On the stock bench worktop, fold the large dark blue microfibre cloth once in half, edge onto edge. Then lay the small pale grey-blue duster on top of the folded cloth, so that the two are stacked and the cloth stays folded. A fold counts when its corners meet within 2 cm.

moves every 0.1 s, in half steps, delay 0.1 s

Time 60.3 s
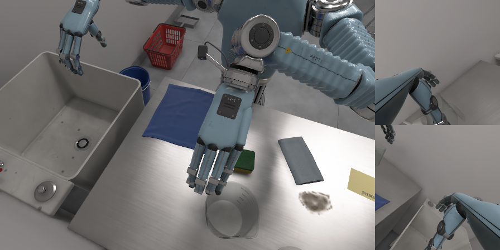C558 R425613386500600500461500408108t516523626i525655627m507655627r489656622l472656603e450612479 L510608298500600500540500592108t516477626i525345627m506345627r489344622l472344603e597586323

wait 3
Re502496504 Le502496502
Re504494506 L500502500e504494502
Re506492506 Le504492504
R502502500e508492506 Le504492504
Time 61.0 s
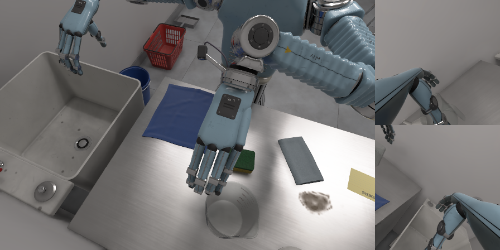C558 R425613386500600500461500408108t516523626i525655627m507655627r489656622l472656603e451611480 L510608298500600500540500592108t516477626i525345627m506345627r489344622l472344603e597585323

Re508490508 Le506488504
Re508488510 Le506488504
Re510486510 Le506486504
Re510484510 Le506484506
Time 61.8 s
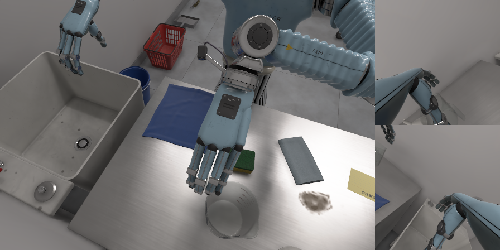C558 R425613386500600500461500408108t516523626i525655627m507655627r489656622l472656603e455605484 L510608298500600500539500592108t516477626i525345627m506345627r489344622l472344603e600579325

Re514482508 Le506482506
Re514480508 Le506480506
Re514480508 Le506480506
Re514480508 Le506482506
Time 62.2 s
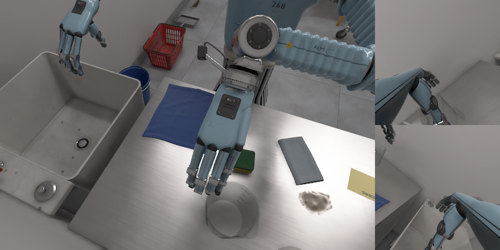C558 R425613386500600500461500408108t516523626i525655627m507655627r489656622l472656603e457601485 L510608298500600500539500592108t516477626i525345627m506345627r489344622l472344603e601575327

Re514480506 Le504482506
Re514480506 Le504480506
R500500502e514480506 Le504480506
Re514480504 Le504482506
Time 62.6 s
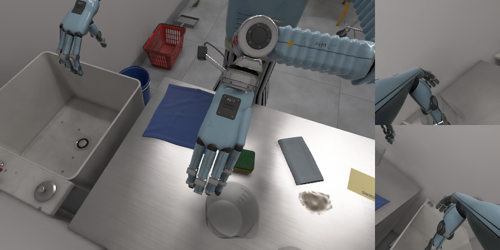C558 R425614386500600500461500408108t516523626i525655627m507655627r489656622l472656603e460596487 L510608298500600500540500592108t516477626i525345627m506345627r489344622l472344603e601570328

Re514480504 Le504480506
Re514478502 Le504480506
R502498500e514478502 L502498500e502480508
Re514478502 Le502480506
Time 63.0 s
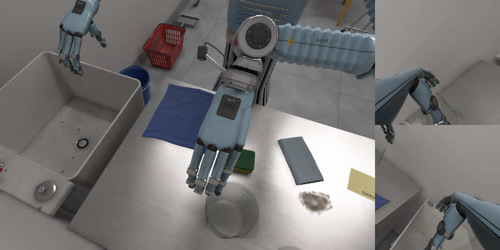C558 R425613386500600500461500408108t516523626i525655627m507655627r489656622l472656603e463592488 L510608298500600500540500592108t516477626i525345627m506345627r489344622l472344603e602566330

Re510482502 Le502484506
Re508486502 Le500488504
Re506490500 Le500490504
Re506492500 Le500492502
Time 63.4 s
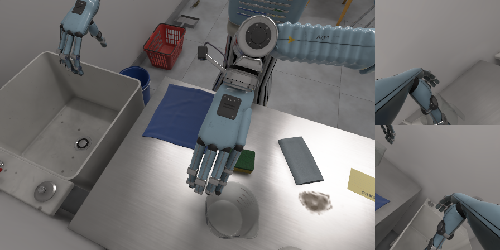C558 R425614386500600500461500408108t516523626i525655627m507655627r489656622l472656603e465588488 L510608298500600500539500592108t516477626i525345627m506345627r489344622l472344603e602562331

hold
Re502494500 L500496500e500496502
R500498500
hold
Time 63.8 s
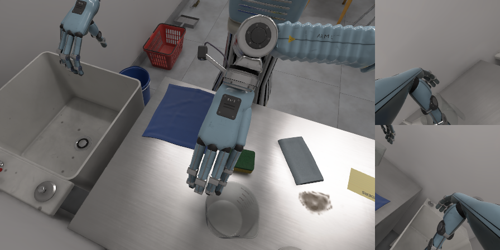C558 R425613386500600500461500408108t516523626i525655627m507655627r489656622l472656603e466586488 L510608298500600500540500592108t516477626i525345627m506345627r489344622l472344603e602561331

hold
hold
R508502502500490500500t500504500i500495500m500495500r500495500l500497502 L506506514500510500500t500496500i500505500m500505500r500505500l500503502
R518508504500480500500t500508502i500488500m500488500r500488500l500491503 L513512528500520500500t500492502i500512500m500512500r500512500l500509503
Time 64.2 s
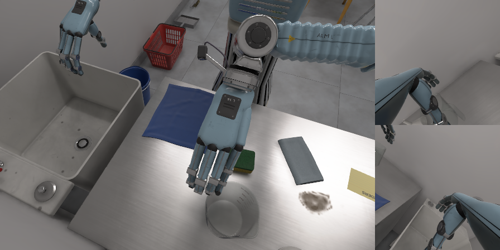C558 R425614386500600500462500408108t516523626i525655627m507655627r489656622l472656603e466586488 L510608299500600500540500591108t516477626i525345627m506345627r489344622l472344603e602561331

R526512504498470500500t500510501i500488500m500488500r500488500l500488502 L519518540498528502500t500490501i500512500m500512500r500512500l500511502
R532514505498464500500t500510500i500488500m500488500r500488500l500488500 L521522546500534502500t500490500i500512500m500512500r500512500l500512500
R532518505498462500500t500513500i500488500m500488500r500488500l500489499 L521524550500538502500t500487500i500512500m500512500r500512500l500511499
R532518505498462498500t500509500i500488500m500488500r500488500l500489500 L521524550500538502500t500491500i500512500m500512500r500512500l500511500e560500507
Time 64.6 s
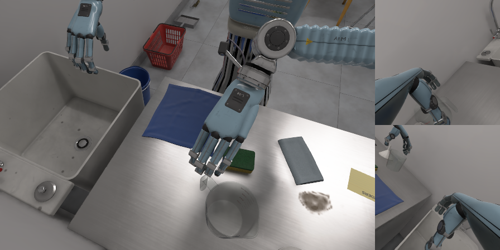C558 R430616387500600499481499402091t516534628i525641627m506641627r489642622l472642607e467584490 L514612306500600499557501582091t516466628i525359627m506359627r489358622l472358607e612563332

R532518505500462498500i500488500m500488500r500488500l500488500 L521526550500538502500i500512500m500512500r500512500l500512500e556494507
R532518505500462500500t500505499i500488500m500488500r500488500l500488500 L521524550500538502500t500495499i500512500m500512500r500512500l500512500
R532518505498462500500t500509500i500488500m500488500r500488500l500488500 L523524550500538500500t500491500i500512500m500512500r500512500l500511500
R532518507498462498500t500512500i500495500m500494500r500495500l500495500 L521524550500538500500t500488500i500505500m500510500r500505500l500505500
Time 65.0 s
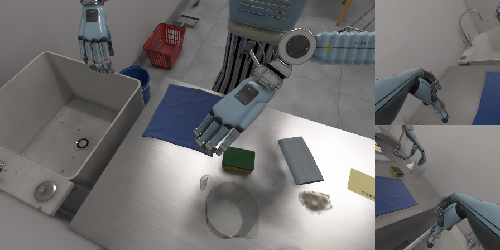C558 R438621388501600498514498401062t516543628i525622627m506623627r489623622l472624606e466584489 L519618319498600499581503559063t516457628i525378627m506377627r489377622l472376606e624563334

R532518507500462498500t500512500i500495500m500495500r500495500l500497500 L521526552502538502500t500488500i500505500m500505500r500505500l500504500
R532518505500462500500t500512499i500496500m500496500 L521526554502536502500t500488499i500504500m500503500r500504500
R534518505500462500500t500501500i500498500m500499500r500497500 L523526562500536502500t500499500i500502500m500501500
R540520507500464498500t500506500i500494500m500496500l500499500 L525530574500538502500t500494500i500506500m500504500
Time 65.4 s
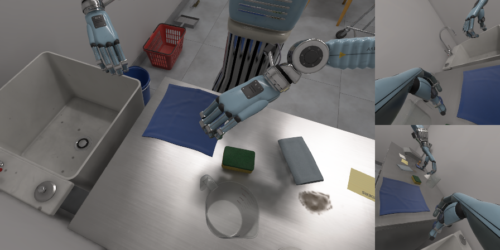C558 R444624389502600497539497408042t516557628i525616627m506616627r489617622l472619606e465586485 L522623329497600499593503537042t516443628i525384627m506384627r489383622l472381606e633561336

R552522507500462498500t500502500i500499500m500499500 L524532588500536500500t500498500i500501500m500501500
R564526509498462500500t500509499i500495499m500497499 L524534598500530500500t500491499i500504499m500502499
R578528511498462500500t500503499i500502500m500501500 L522534602502528500500t500497499i500498500m500498500e510520510
R592530514500462500500t500502500i500499500m500499500 L522532602502528500500e504520508
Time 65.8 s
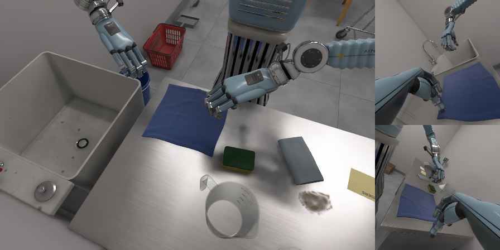C558 R458630391503600497566496425032t516564627i525611627m506613627r489616622l472618606e464588482 L528631351496600499599504510032t516436627i525388627m506387627r489385622l472382606e638564339

R598534514500464500500t500499500i500503501m500501501 L520534600500526500500e502532512
R596538514500466498500i500502500m500501500 L518540598500524502500i500499500e500540514
R584548516500470498500 L514548584500520502500e496546518
R568558515498478498500 L509558566502516500500e494552522
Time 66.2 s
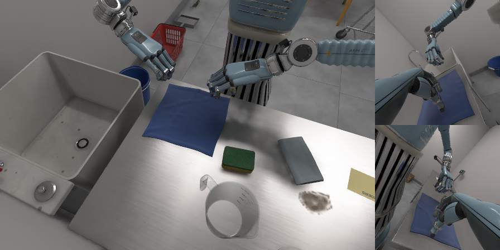C558 R478638394503600498584496446034t516563627i525614627m506614627r489616622l472618606e467592481 L532639372494600500599506490034t516436627i525386627m506385627r489385622l472382606e639571341

R544556513498488498500 L503556542e494548522
R522546508 L500546524
R510526506 L500526510500500500500
R504508502 L500508502
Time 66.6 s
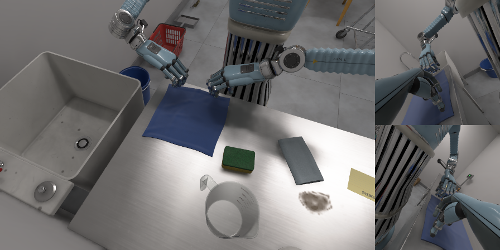C558 R486649396504600497588495453035t516563627i525615627m506615627r489616622l472618606e471597481 L533649381495600501599506485034t516436627i525386627m506385627r489385622l472382606e638581346

R500500500
hold
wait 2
R500514500 L502514498
R500530500502502500500 L502528498
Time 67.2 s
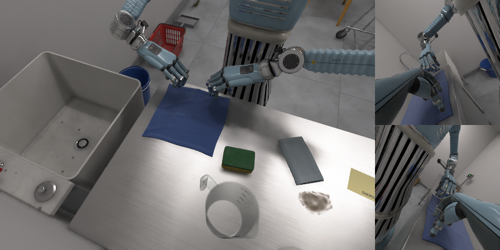C558 R487650397505600497588495452035t516563627i525615627m506615627r489616622l472618606e472598481 L533650381494600501599506485034t516436627i525386627m506385627r489385622l472382606e638582347

R502534500 L502532498500502498500
R500528500 L502528498
R500524500 L502522498
R502518500 L502518500
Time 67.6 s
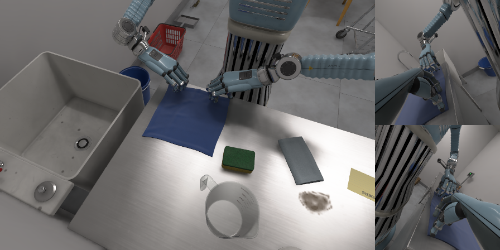C558 R487656397505600498587495451035t516563627i525615627m506615627r489616622l472618606e473600480 L533656380495600501599505484034t516436627i525386627m506385627r489385622l472382606e637584348

R502510500
hold
L500504500t500501500
hold
hold
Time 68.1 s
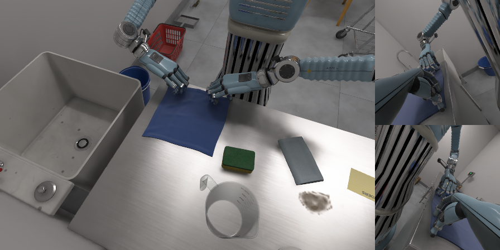C558 R487658396504600498587495451035t516563627i525614627m506615627r489616622l472618606e474600479 L533658380495600501599505484034t516436627i525386627m506385627r489385622l472382606e637585348

hold
R500506502 L500506500t500502500
Rm500500501
Ri500501501
R500506500 Li500499500
L502506498t501502500
Ri500501500
Rm500501500
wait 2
Rt500505499i500495500m500495500r500495500l500495500 L500506500t500495499i500505500m500505500r500505500l500505500
R504506498 L498506500
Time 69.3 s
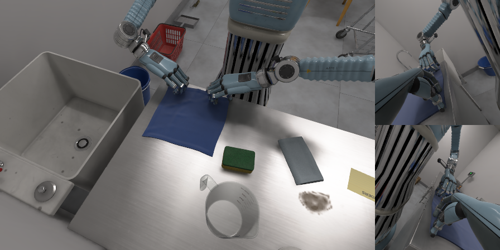C558 R487659396504600498587495451035t516563627i525615627m506615627r489616622l472618606e474600479 L533659380495600501599505484035t516436627i525385627m506385627r489385622l472382606e637585348

R506506498t500505501i500495500m500495500r500495500l500495500 L494506500t500495501i500505500m500505500r500505500l500505500
R504504498t500504501i500495500m500495500r500495500l500495500 L494504500t500496500i500505500m500505500r500505500l500505500
R506504498t500505500i500495500m500495500r500495500l500495500 L494504500t500496500i500505500m500505500r500505500l500505500
R506506498t500505499i500495500m500495500r500495500l500495500 L494506500t500496499i500505500m500505500r500505500l500505500
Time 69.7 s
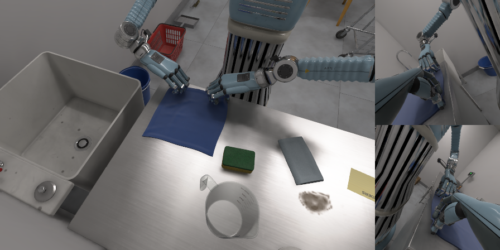C558 R488658396505600498587495451022t516570627i525609627m506608627r489608622l472610606e474601479 L532659381495600501599505484022t516430627i525392627m506392627r489392622l472389606e636586348

R506506498i500495500m500495500r500495500l500495500 L494506500i500505500m500505500r500505500l500505500
R506506498i500495500m500495500r500495500l500495500 L494506500i500505500m500505500r500505500l500505500
R504504498i500495500m500495500r500495500l500495500 L494504500i500505500m500505500r500505500l500505500
R504504498i500495500m500495500r500495500l500495500 L496506500t500500499i500505500m500505500r500505500l500505500
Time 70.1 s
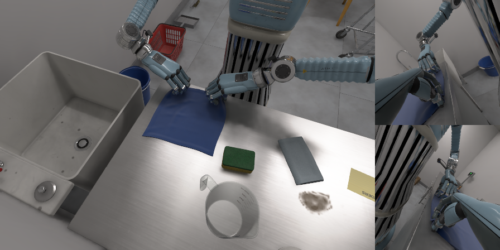C558 R489659395505600498587495451010t516576627i525603627m506602627r489602623l472604606e475601479 L530659381495600501599505484010t516425627i525398627m506398627r489398623l472396606e634587348

R506506498t500505499i500495500m500495500r500495500l501494500 L496506500t500498500i500505500m500505500r500505500l500505500
R506504498t500505500i500495500m500495500r500495500l501494500 L496504500t500495500i500505500m500505500r500505500l500505500
R504504498i500495500m500495500r500495500l500495500 L496506500i500505500m500505500r500505500l500506500
Rt500497500i500495500m500495500r500495500l500495500 Li500505500m500505500r500505500l501506500
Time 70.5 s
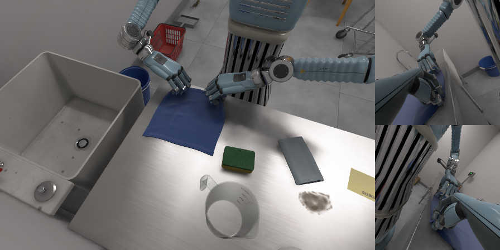C558 R490659394505600498587495451004t516577627i525598627m507598627r489596622l473598606e475602479 L529659381495600501599505484005t516424627i525403627m506403627r489404622l472402606e633587348

R500506500t500493501i499494500m500495500r500495500 Lt500506501i500505500m500505500r500504500
Ri499494500m499500500 Lt501500500i499501500m500501500
R496508502t501505498i499502500m500504500r500503500l500504500 Lt501488496i498506498m500503498
Rt501515494i499499498m500501499r500504500l500504500 Lt502479493i497509497m499505498
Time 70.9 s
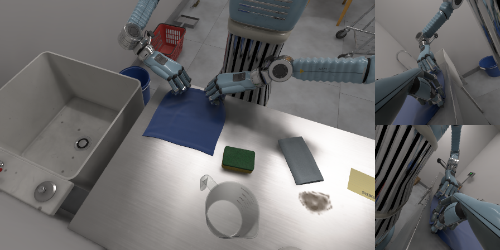C558 R491659394505600498587495452006t516571628i525593627m506595627r489590622l472593606e475602478 L528659381495600501599505484003t516425627i525405627m507405628r489410622l473407606e633587348

Rt502521491i498494497m500498498r500503500 Lt503476490i497513495m499507497
Rt502519492i498491497m500496499
Lt503477490i498515496m500509498
hold
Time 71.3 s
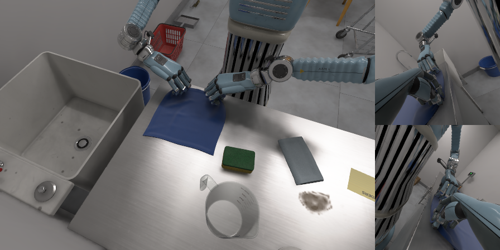C558 R491659394505600498587495451000t516580623i524596626m507598626r489594623l472597606e475602478 L529659381495600501599505484000t515421626i524406626m506405627r489410622l473407606e633588348

hold
R498488496506508500500 L500492494504492496500
R496472492510516500500 L498476490508482494500i494511497
R494464486514522500500t502514495 L496464484512478492500
